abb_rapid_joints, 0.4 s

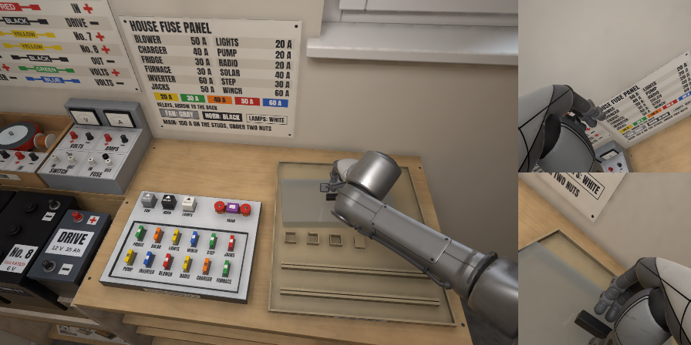R joints 43 54 -63 83 38 -44 53, 739 -363 59, 0 0 -100, 100 1 0, 28, tips 15 29 134, 25 72 135, 7 73 135, -11 43 71. L joints 98 41 -49 93 70 -105 66, 688 69 619, 0 0 -100, -100 0 0, 104, tips 9 10 133, 25 -112 135, 7 -113 135, -11 -113 131. Torso joints 834. Base. Camera 257 -187 711, 65 4 -76, 2 -100 -3
T_ROB_R: MoveAbsJ [43.4,53.6,-62.6,82.7,37.8,-44.4,53.3], vmax, fine, tool0;
T_ROB_R: g_MoveTo 27.7;
T_ROB_R: Set_thumb [15.0,28.6,133.8];
T_ROB_R: Set_index [25.5,72.4,135.4];
T_ROB_R: Set_middle [6.5,72.6,134.9];
T_ROB_R: Set_ring [-11.0,43.1,70.8];
T_ROB_L: MoveAbsJ [98.1,41.4,-48.7,93.4,69.6,-105.2,65.6], vmax, fine, tool0;
T_ROB_L: g_MoveTo 103.7;
T_ROB_L: Set_thumb [8.8,9.9,133.1];
T_ROB_L: Set_index [24.9,-112.5,134.8];
T_ROB_L: Set_middle [6.5,-112.6,135.3];
T_ROB_L: Set_ring [-11.3,-113.2,131.3];
Set_torso [834.1];
Set_base [0.0,0.0,0.0];

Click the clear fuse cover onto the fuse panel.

T_ROB_R: MoveAbsJ [43.1,53.2,-62.5,82.3,37.5,-44.1,53.3], vmax, fine, tool0;
T_ROB_R: g_MoveTo 25.7;
T_ROB_R: Set_thumb [15.7,31.3,133.7];
T_ROB_R: Set_index [25.5,69.3,135.4];
T_ROB_R: Set_middle [6.5,70.6,135.1];
T_ROB_R: Set_ring [-11.0,43.9,71.9];
Set_base [-0.1,0.0,0.0];
